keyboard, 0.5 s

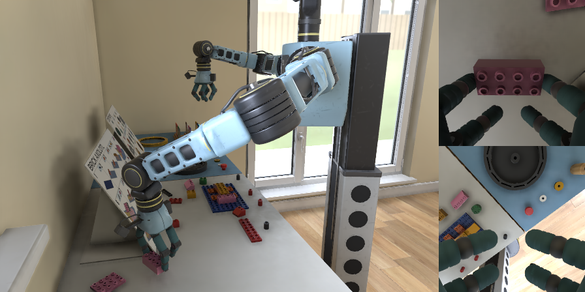R -65 194 1394, 0 100 0, 44 0 90, 22, tips 19 -19 109, 19 19 109, -19 20 109, -19 -20 109. L -145 455 681, 10 99 10, -70 0 72, 58, tips 19 34 131, 19 -40 131, -19 -17 129, -19 18 129. Base. Camera 511, 0 27 96, 100 1 0

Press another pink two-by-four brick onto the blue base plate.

L> d20 r11 w35 e9 x14 thumb 0 7 2 index 0 -9 2 middle 0 -9 2 ring 0 10 2
